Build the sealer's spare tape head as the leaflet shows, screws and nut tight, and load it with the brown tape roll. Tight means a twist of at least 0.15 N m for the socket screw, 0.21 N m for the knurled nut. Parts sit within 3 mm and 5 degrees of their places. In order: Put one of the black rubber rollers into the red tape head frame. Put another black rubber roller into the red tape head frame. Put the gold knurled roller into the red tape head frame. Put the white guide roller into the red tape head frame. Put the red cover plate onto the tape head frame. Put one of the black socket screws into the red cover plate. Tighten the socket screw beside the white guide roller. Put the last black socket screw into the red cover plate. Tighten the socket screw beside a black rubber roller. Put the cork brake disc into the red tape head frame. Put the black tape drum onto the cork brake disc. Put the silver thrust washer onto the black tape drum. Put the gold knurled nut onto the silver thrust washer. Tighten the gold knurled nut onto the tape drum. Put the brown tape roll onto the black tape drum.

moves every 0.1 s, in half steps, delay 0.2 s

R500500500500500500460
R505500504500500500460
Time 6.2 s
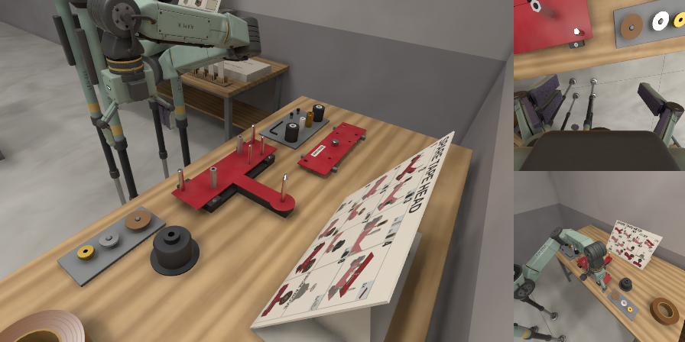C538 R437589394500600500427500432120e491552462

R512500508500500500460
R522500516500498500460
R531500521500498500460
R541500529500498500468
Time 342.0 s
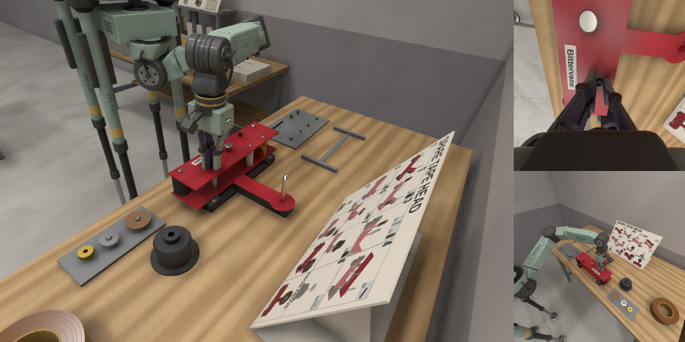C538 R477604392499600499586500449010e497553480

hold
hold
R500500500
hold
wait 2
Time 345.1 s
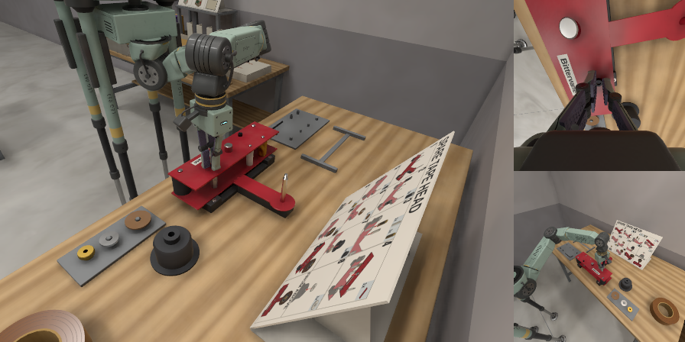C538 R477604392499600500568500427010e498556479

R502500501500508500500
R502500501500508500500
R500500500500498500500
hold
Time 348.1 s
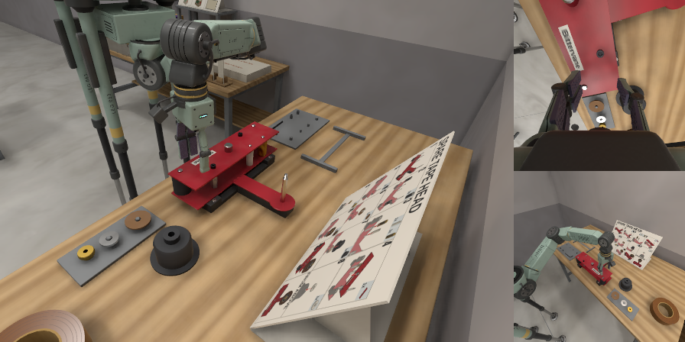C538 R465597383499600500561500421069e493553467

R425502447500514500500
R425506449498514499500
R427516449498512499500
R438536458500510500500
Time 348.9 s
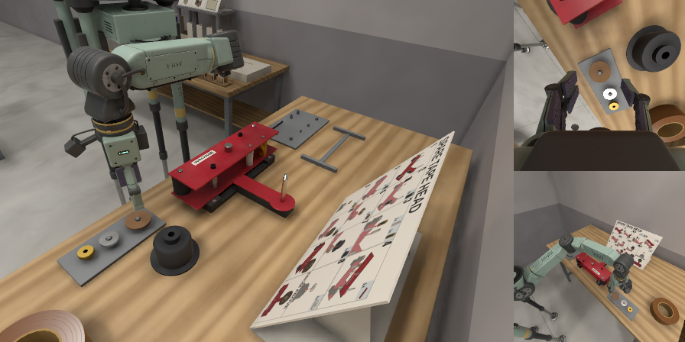C538 R439608364500600501547501412072e480557443

R500540500
R500526500
R500516500
hold
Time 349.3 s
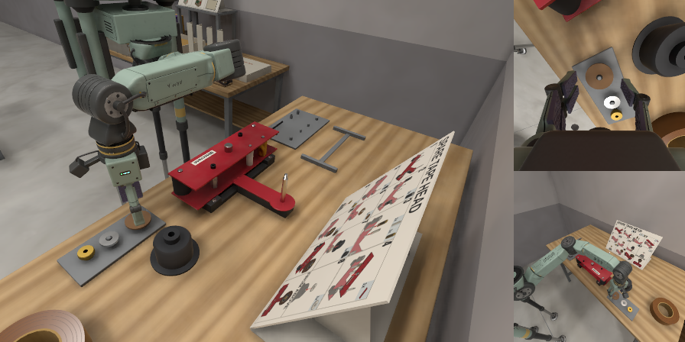C538 R438617364500600500547500412072e481561443

hold
hold
R500508500
R500516500
R501522498
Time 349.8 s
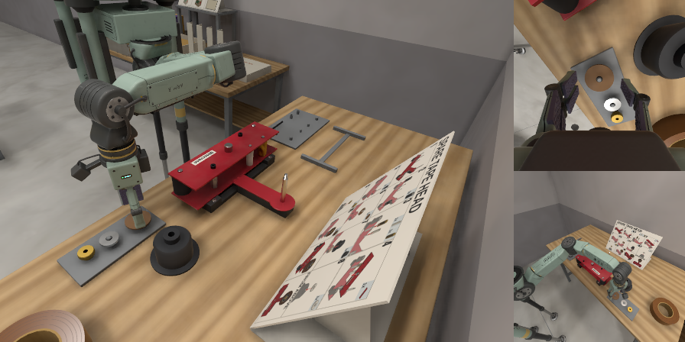C538 R438618364500600500547500412072e481562443

R499524497
R498520499
R498512499
R500506500
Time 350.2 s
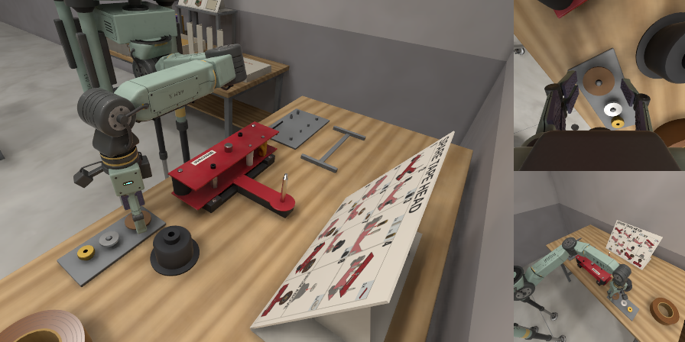C538 R438622364500600500547500412072e482564442

hold
hold
hold
R500500500500500500468
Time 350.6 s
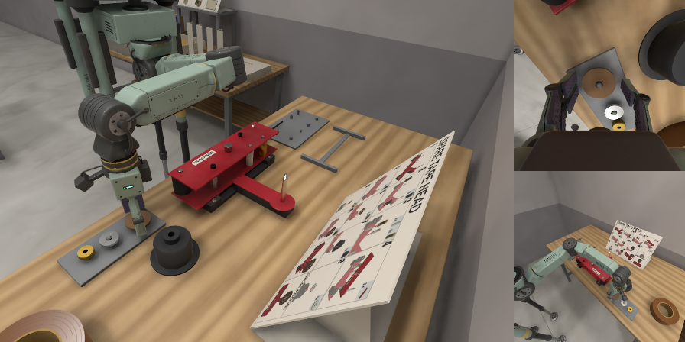C538 R438624364500600500547500412072e482565442

hold
hold
hold
hold
hold
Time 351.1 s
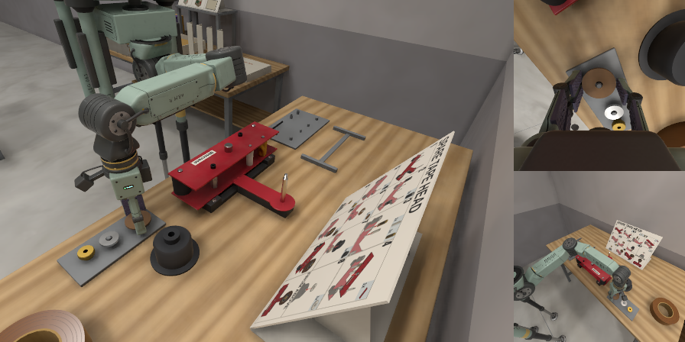C538 R438624364500600500547500412054e482565442

hold
hold
hold
hold
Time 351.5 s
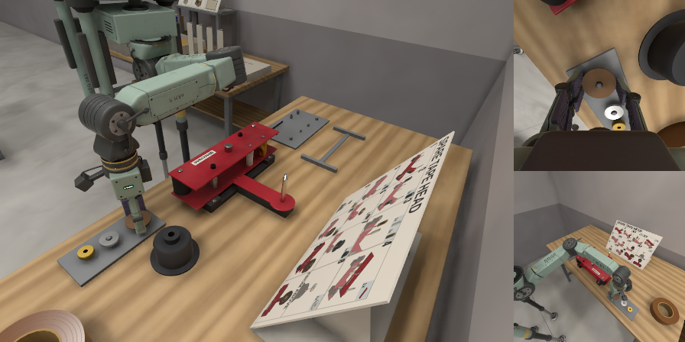C538 R438624364500600500547500412053e482565442

R500492500
R500484500
R498474499
R499466497
R499454497
R500444500
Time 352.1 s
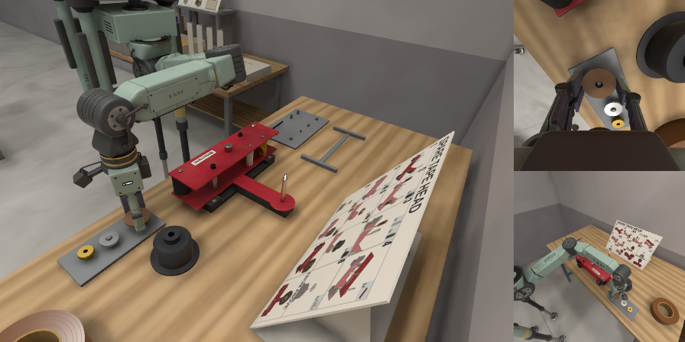C538 R438620363500600500547500412053e481562442

R506432502
R513424505
R532428507
R551436511
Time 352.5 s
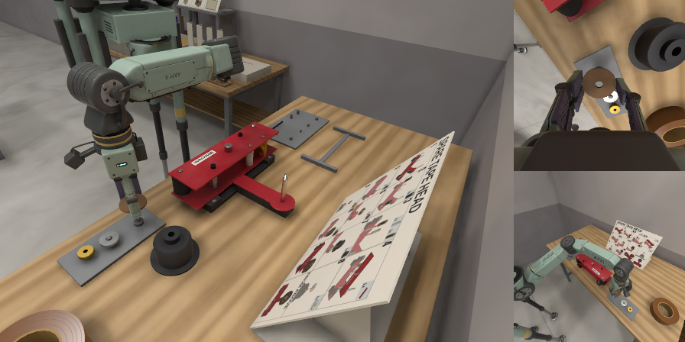C538 R438606364500600500547500412053e479556444

R571458514
R583480516
R587492517
R585496519
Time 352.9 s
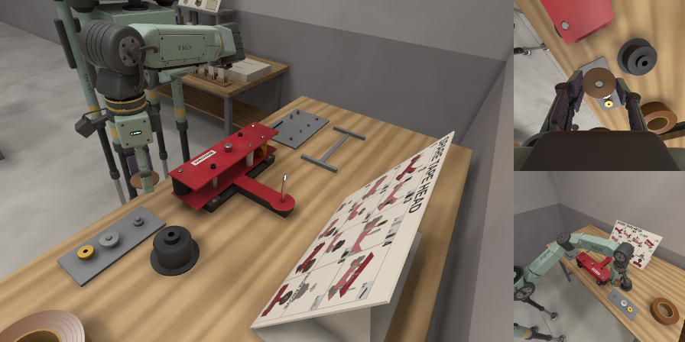C538 R449595366500600500547500412053e481552448

R586498519
R589498518
R588500520
R588502522
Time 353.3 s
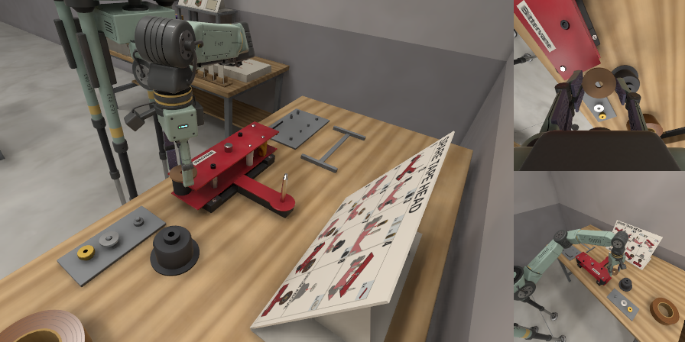C538 R470593370500600500547500412053e488554457

R591500519
R592498515
R590498514
R590500516
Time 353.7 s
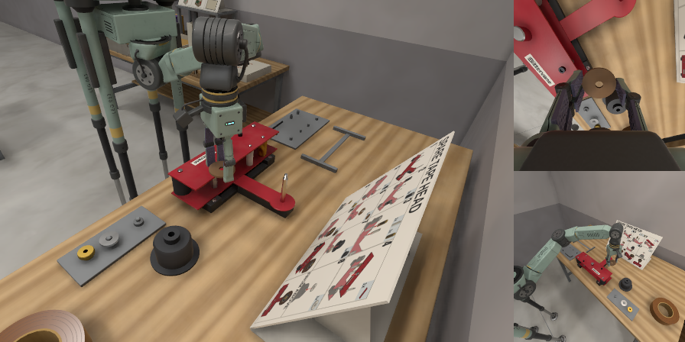C538 R490593375500600500547500412053e492555462

R585500519
R574502519
R566504517
R556506511
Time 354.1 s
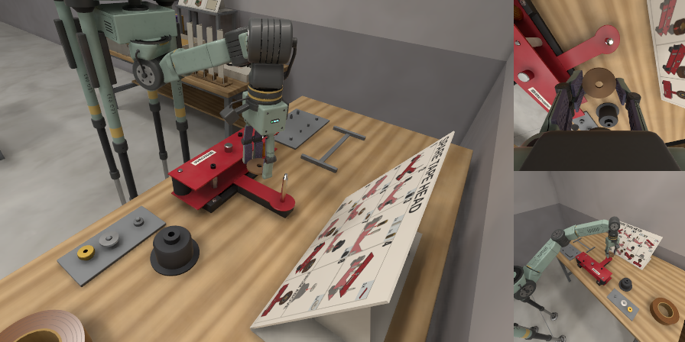C538 R509593379500600500547500412053e493557464

R539514505
R523522502
R513522500
R504516499
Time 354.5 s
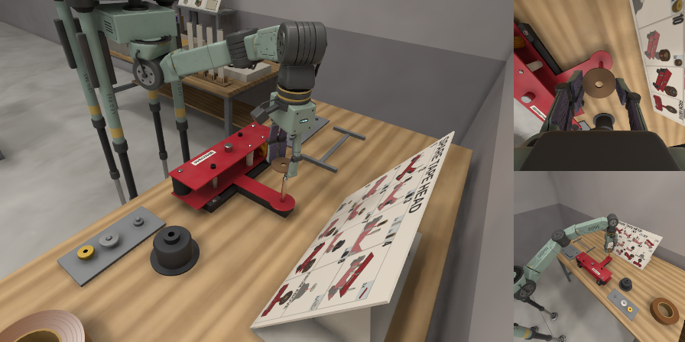C538 R519596381500600500547500412053e494559464

R500508500
hold
hold
hold
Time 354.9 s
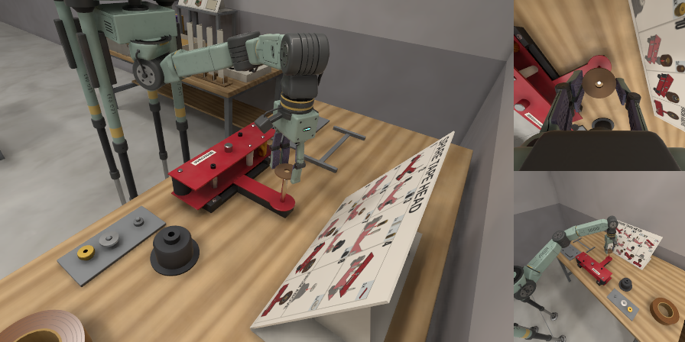C538 R520598381500600500547500412053e495560464

R498502499499500502500
R496504499
R498508499
R498510499
R500512500
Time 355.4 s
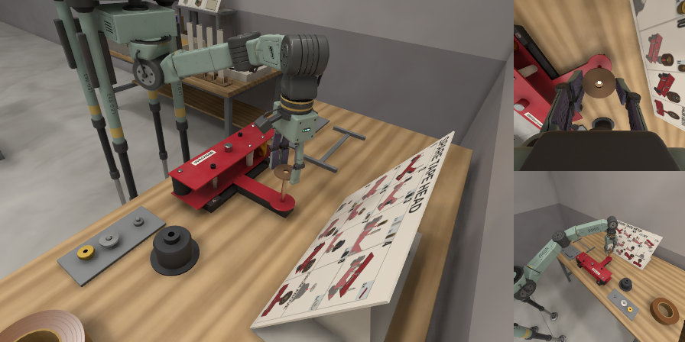C538 R520599381500600500547500412053e495560464

R501512498
R501512498
R500510500
R499510502
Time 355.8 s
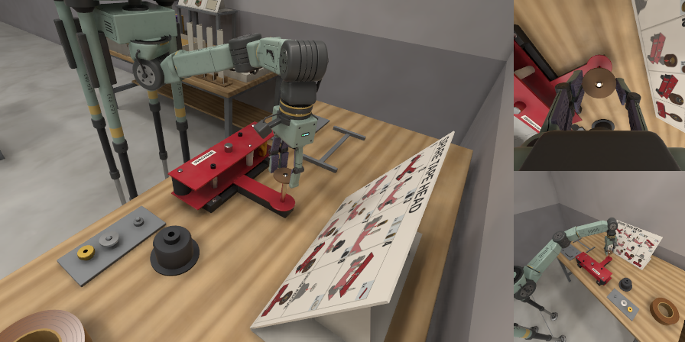C538 R520602380500600500547500412053e495561465

R500510500
R498512499
R498512499
R498510499
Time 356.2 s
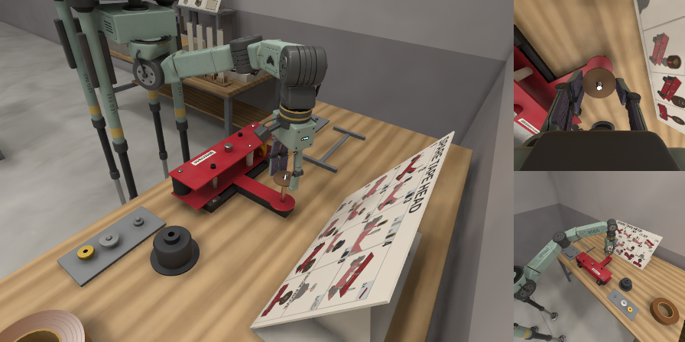C538 R520604380500600500547500412053e496563465

R499512497
R499512497
R498512499
R498512499
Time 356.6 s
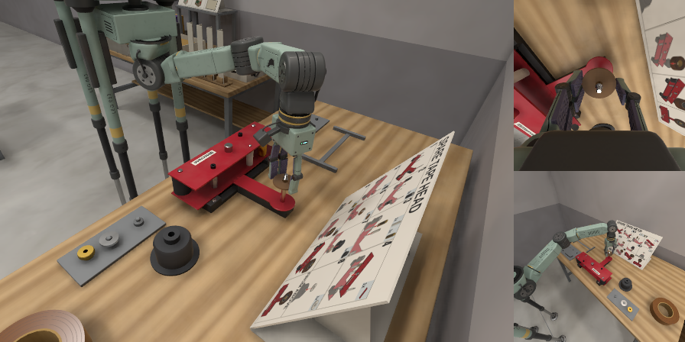C538 R520607380500600500547500412053e496564466

R499512497
R499510497
R498510499
R498512499
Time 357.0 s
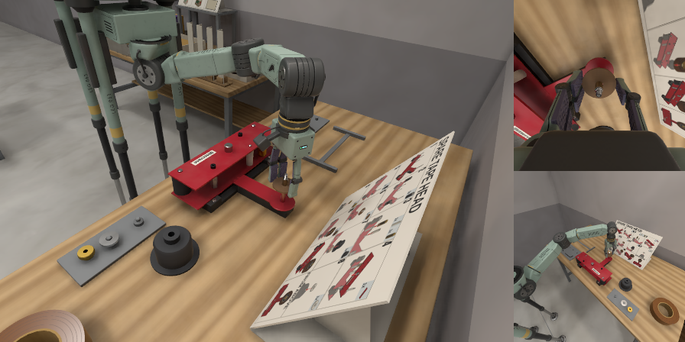C538 R520609380500600500547500412053e497565466

R498512499
R497514497
R497514497
R497514497
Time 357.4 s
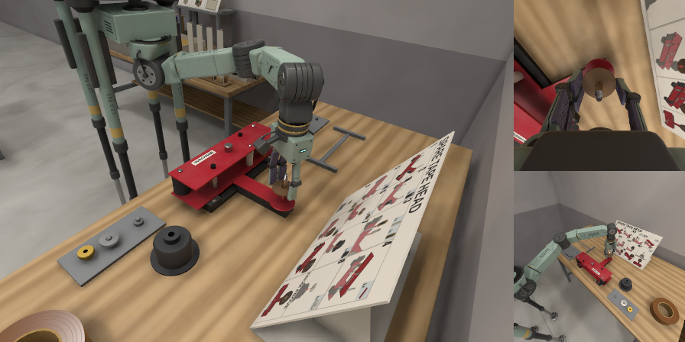C538 R520611380500600500547500412053e497566466

R496514499
R498498499
hold
hold
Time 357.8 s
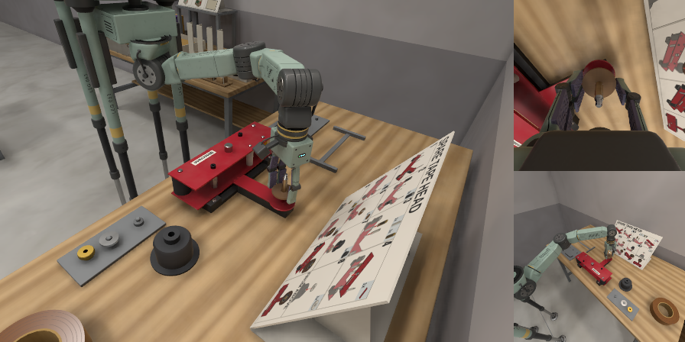C538 R520613380500600500547500412053e498567467

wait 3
R497498497
R496500499
R498502499
R498506499
R498510499
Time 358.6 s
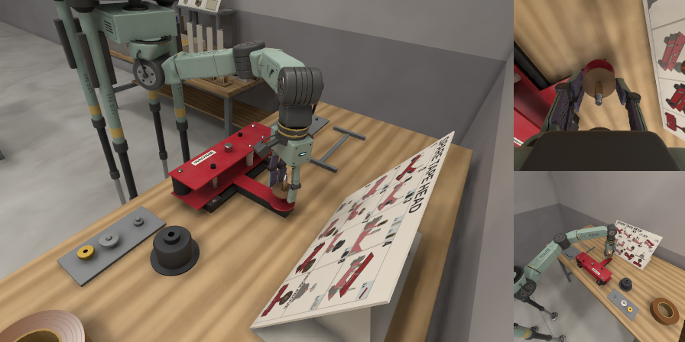C538 R520612380500600500547500412053e498567466

R498512499
R498512499
R498512499
R498512499
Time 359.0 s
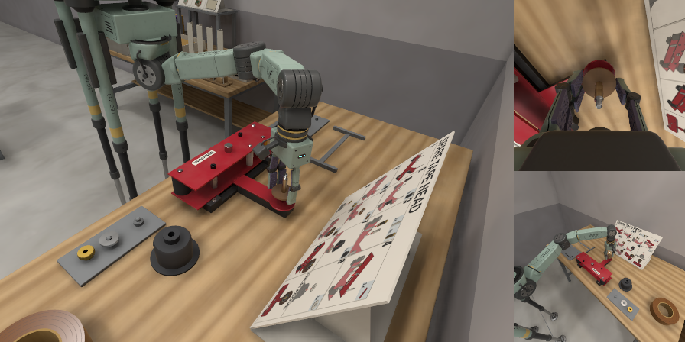C538 R520614380500600500547500412053e498568467

R498512499
R498510499
R498510499
R498512499
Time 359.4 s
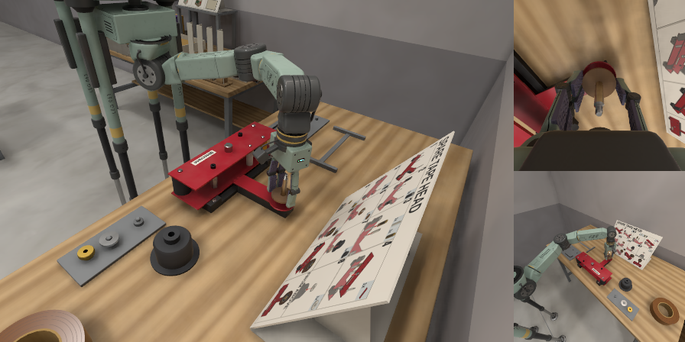C538 R520617380500600500547500412053e499569467

R498512499
R498510499
R498506499
hold
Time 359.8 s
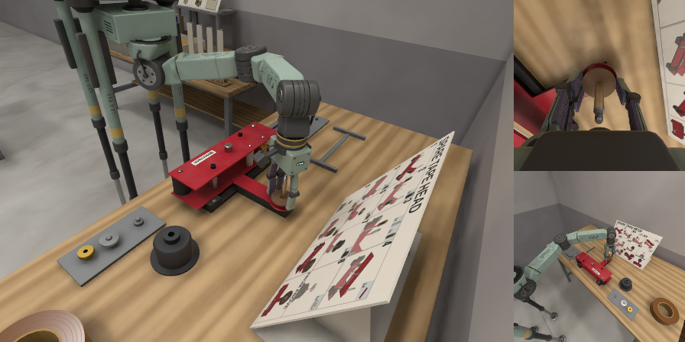C538 R520619380500600500547500412053e499570467

hold
R498500499500500500515
hold
R500500500
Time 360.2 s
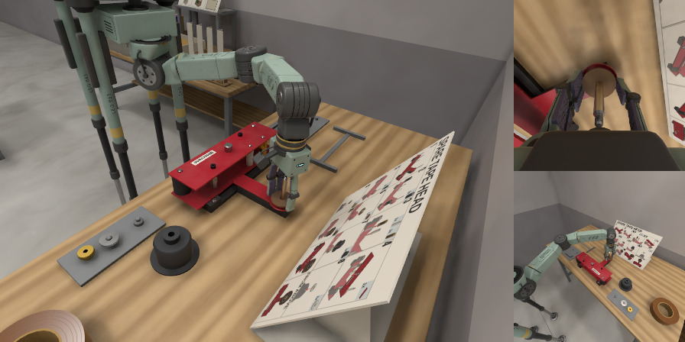C538 R520620380500600500547500412054e499570468

hold
hold
hold
R500498500500500500525
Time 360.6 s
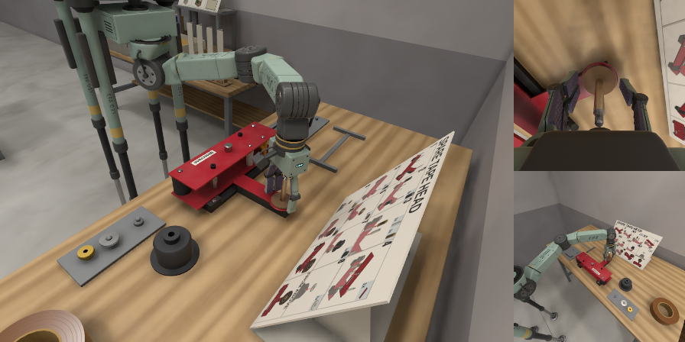C538 R520620380500600500547500412069e499570468

R500492500
R500482500
R500470500
R500460500
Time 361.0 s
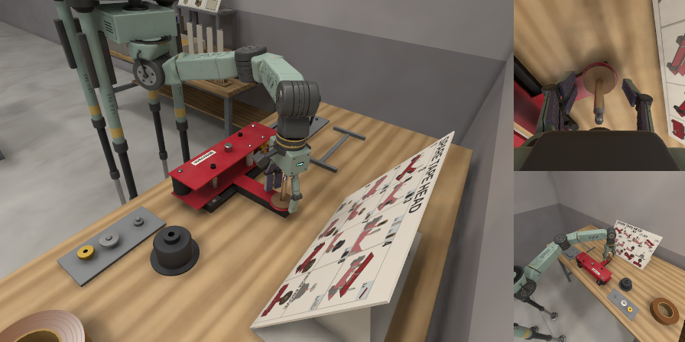C538 R520618380500600500547500412082e499570468

R500448500
R500436500
R499424497
R492420493
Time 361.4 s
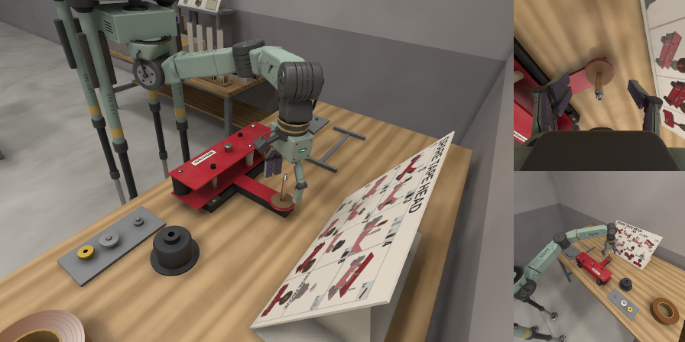C538 R520608380500600500547500412094e497566466

R467434480
R442460465
R428484456
R427500454
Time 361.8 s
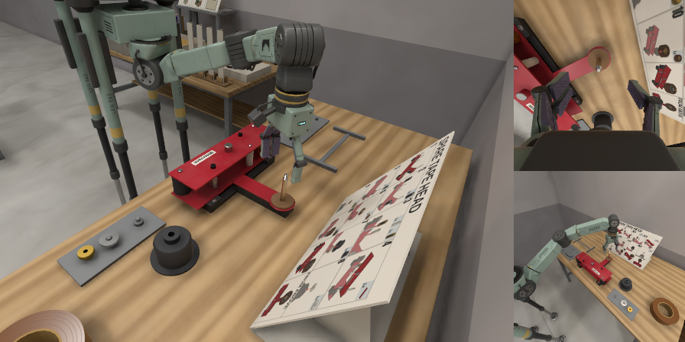C538 R513593376500600500547500412094e491557460

R423502452
R423500452
R423498452
R423498452
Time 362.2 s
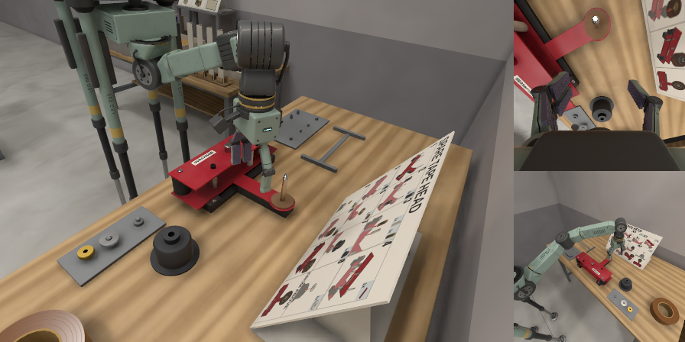C538 R497593366500600500547500412094e486557452

R423500454
R421500454
R421502454
R421508454
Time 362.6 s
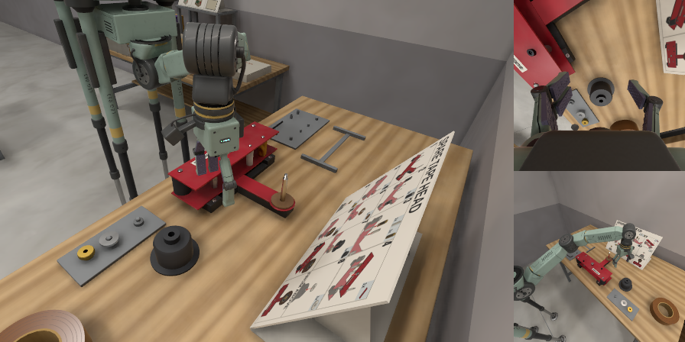C538 R482592357500600500547500412094e480556445

R433524460
R448540467
R465550477
R481554489
